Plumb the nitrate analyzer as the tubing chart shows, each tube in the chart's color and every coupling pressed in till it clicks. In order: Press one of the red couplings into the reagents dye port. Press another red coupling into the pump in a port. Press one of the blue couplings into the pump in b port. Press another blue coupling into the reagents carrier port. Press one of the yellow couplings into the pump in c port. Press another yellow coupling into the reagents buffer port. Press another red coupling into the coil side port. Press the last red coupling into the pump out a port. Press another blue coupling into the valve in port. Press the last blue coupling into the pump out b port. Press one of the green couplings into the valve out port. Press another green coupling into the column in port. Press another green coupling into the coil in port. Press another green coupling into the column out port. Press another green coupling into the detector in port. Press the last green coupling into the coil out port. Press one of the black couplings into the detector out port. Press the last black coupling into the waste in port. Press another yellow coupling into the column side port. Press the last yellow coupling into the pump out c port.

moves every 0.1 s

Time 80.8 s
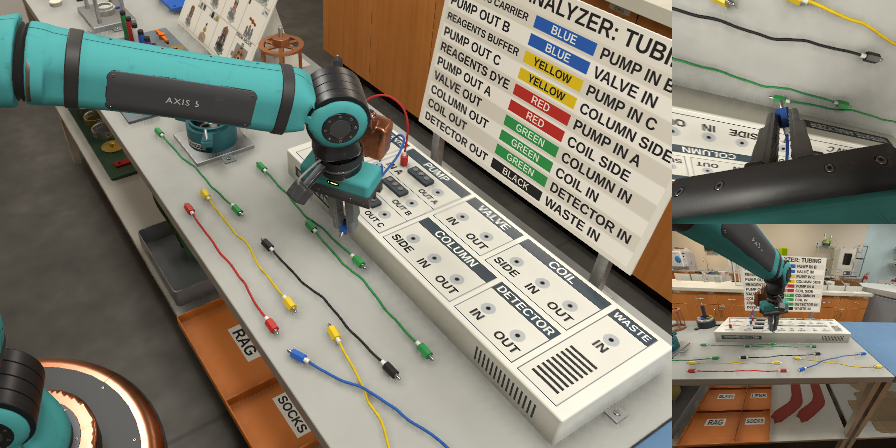C541 R504666447509599513413501550013

R488475536506519496500
R489476537506519496500
R489478536506519496500
R489479535506519496500
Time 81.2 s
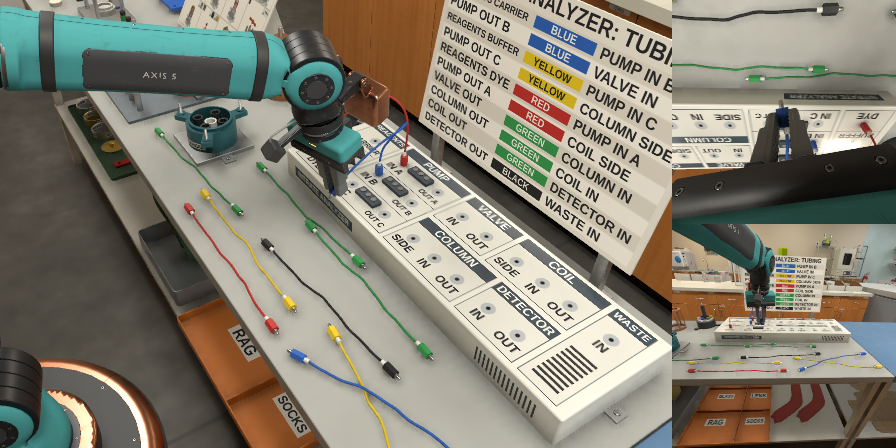C541 R500658460517597516428501570013

R489479534506519495500
R489478533506519494500
R489480532505519493500
R489481530505518492500
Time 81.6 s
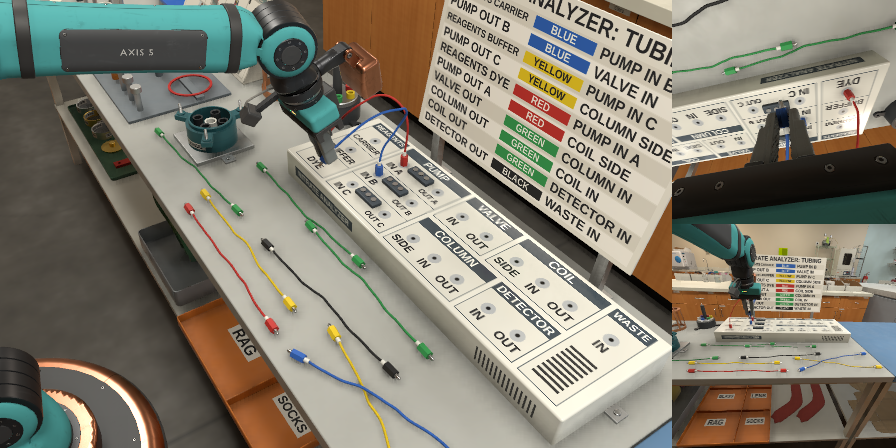C541 R496651472529594517448501585013

R490482528504518492500
R491482527504518492500
R491484526504518491500
R492486526503518491500
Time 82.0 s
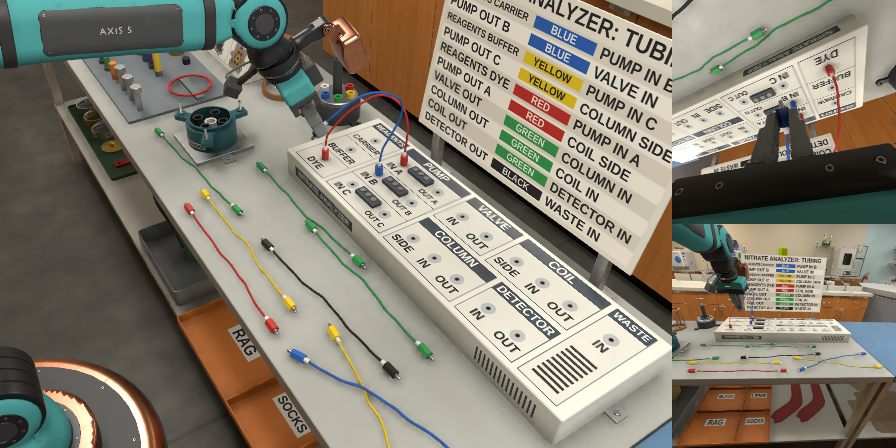C541 R493645482542590513469501595013

R493489526502518490500
R496493526502518490500
R498496528502517489500
R500498529502516488500
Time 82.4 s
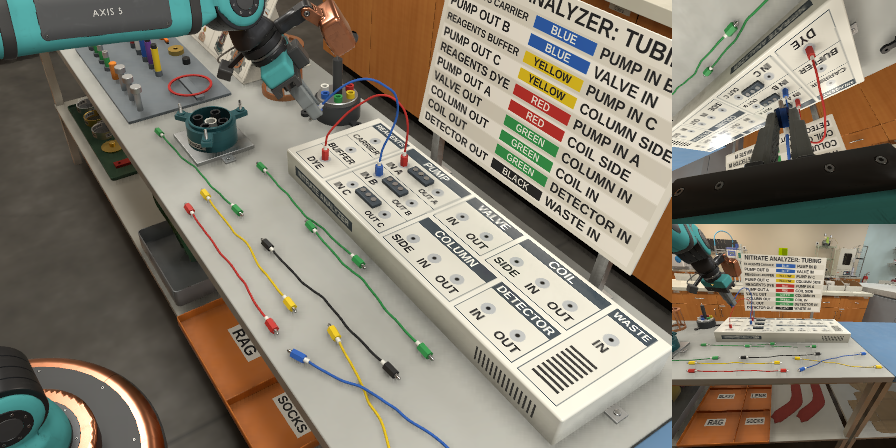C541 R492643493555583504491501600013

R501500531501516487500
R503502531500516487500
R507505531499516487500
R512508531499515487500
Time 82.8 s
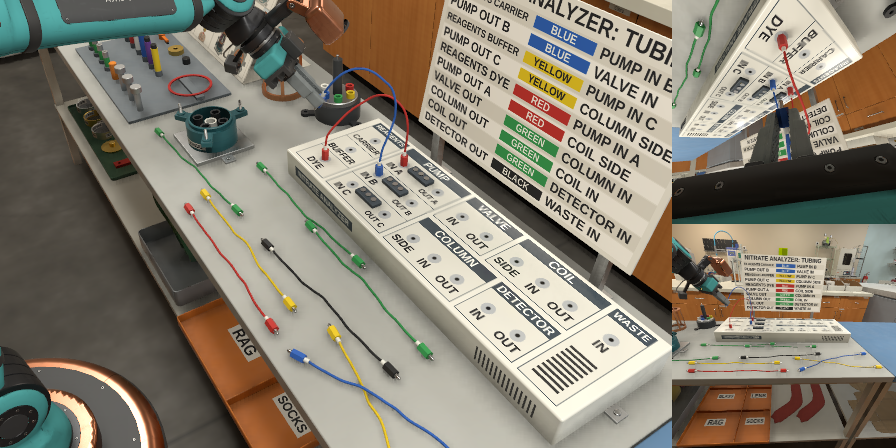C541 R494644504568573491511501599013

R516509531498514486500
R519509531498514485500
R524512530497512484500
R530516528496509483500
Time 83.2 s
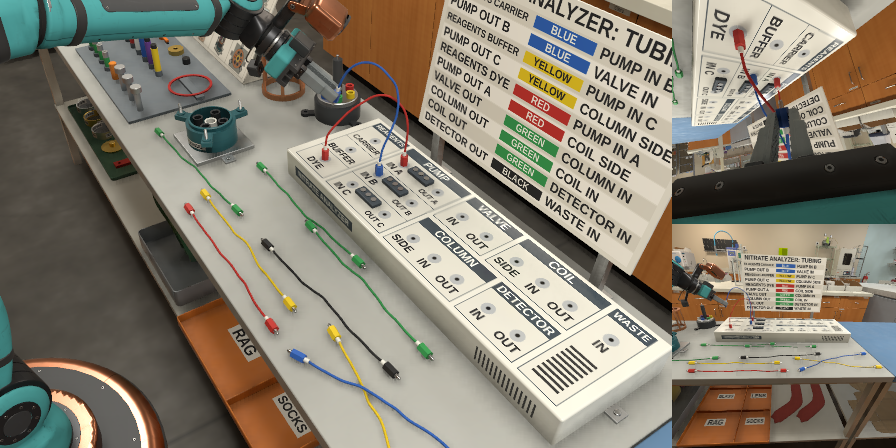C541 R502649516578559477528500596013

R534520522495506484500
R535523516495504485500
R533527510496502488500
R529530506497501492500
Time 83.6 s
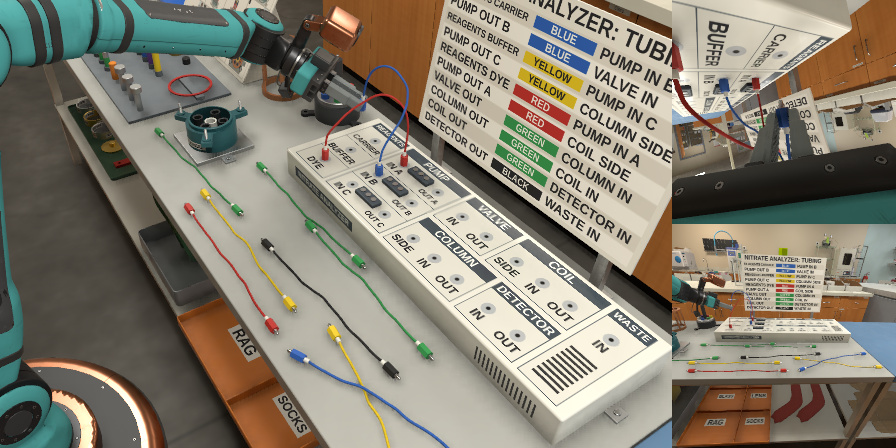C541 R514658522585543470533501595013

R522530501
R514528499500500498500
R507522497
R503517498
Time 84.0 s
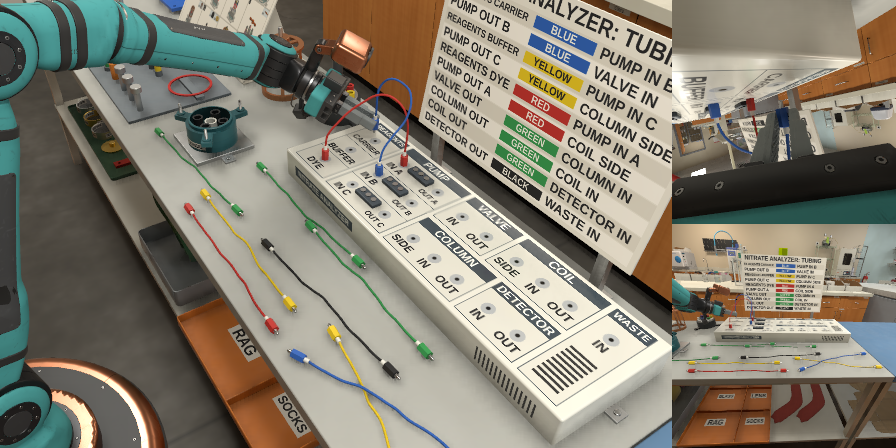C541 R519668522586541470533500594013

R501508498
hold
R499499499
hold
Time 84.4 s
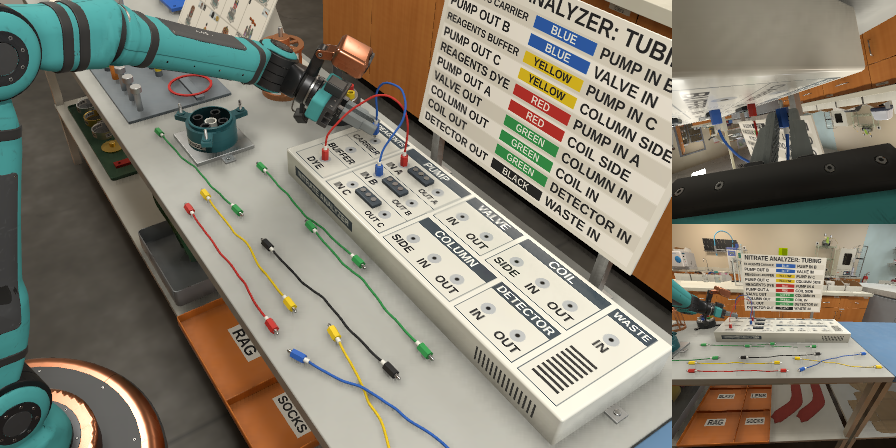C541 R520670522586541470533500594013

hold
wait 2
R500498498
hold
hold
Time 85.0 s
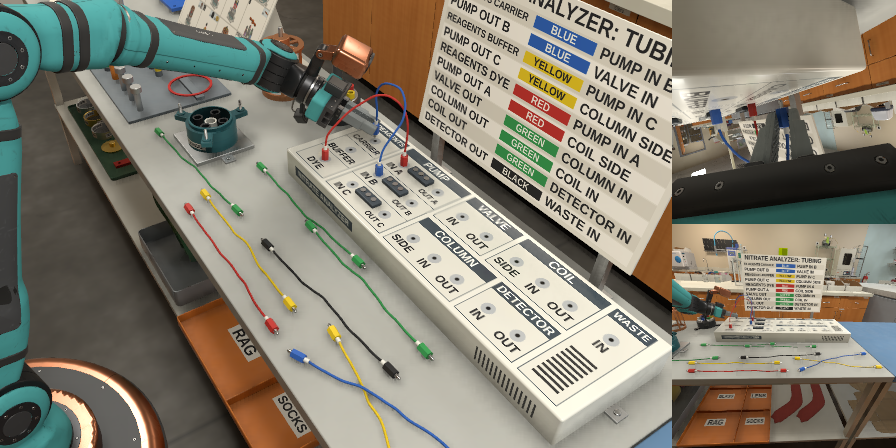C541 R520670522586541470533500594013

R500499499
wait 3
R500500499
R500503500
R500506500
R499507499
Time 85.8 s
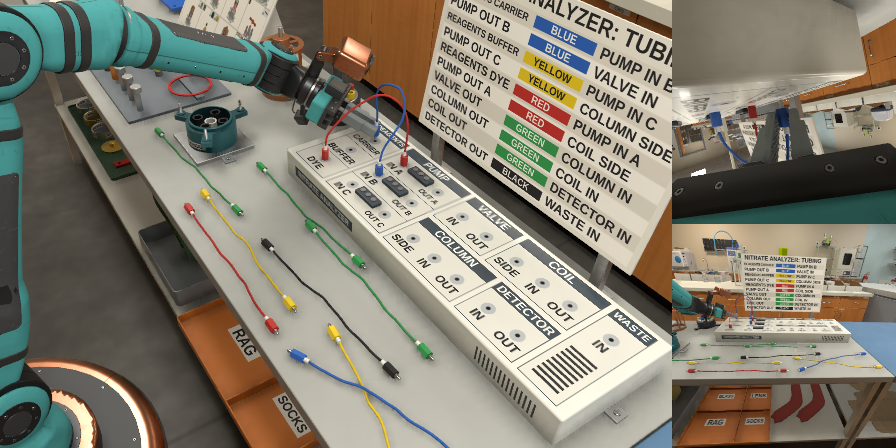C541 R520671522586541470533500594013

R499506499
R499504499
R499504500
R499505499
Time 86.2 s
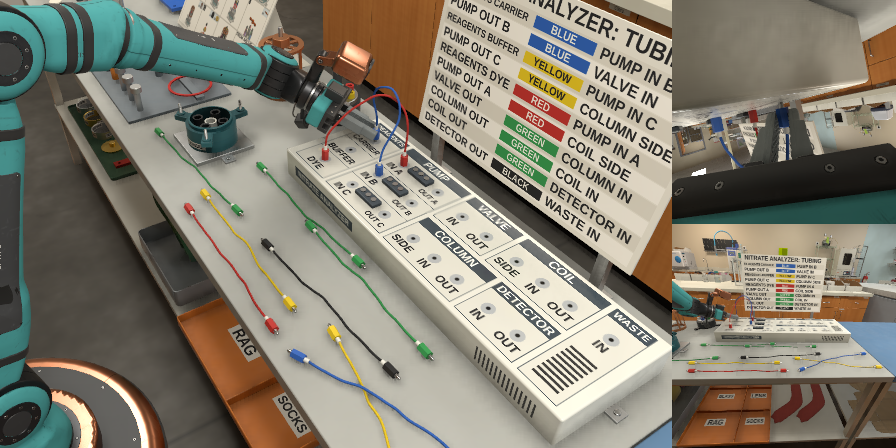C541 R520673522587540470533500594013

R499506499
R499507499
R499508499
R499509500
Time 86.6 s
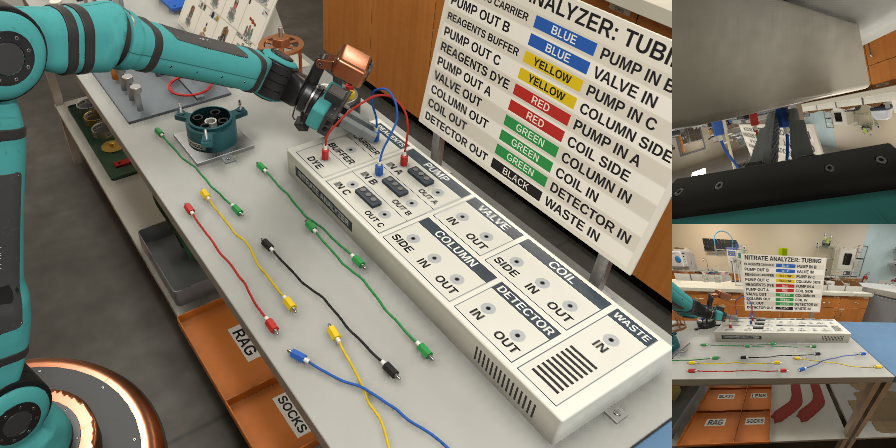C541 R520674522587540470533500594013

R499508500
hold
hold
hold
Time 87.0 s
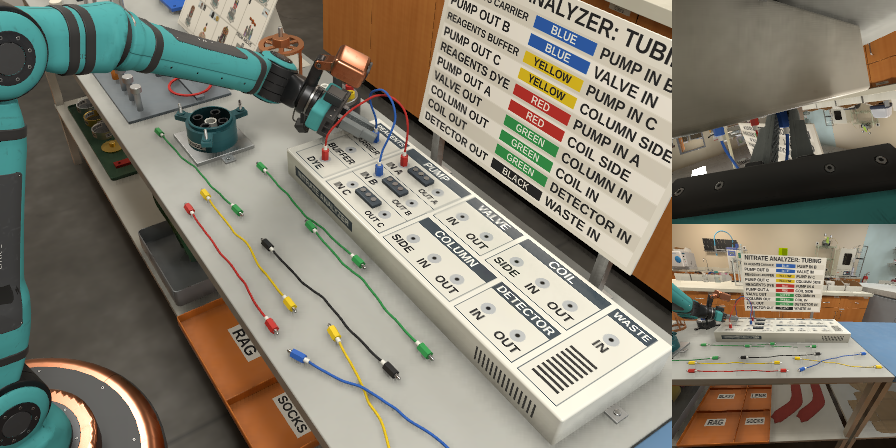C541 R520674522587538470533500594013

R499506499
R499504499
R499503499
R498501498
R498500499
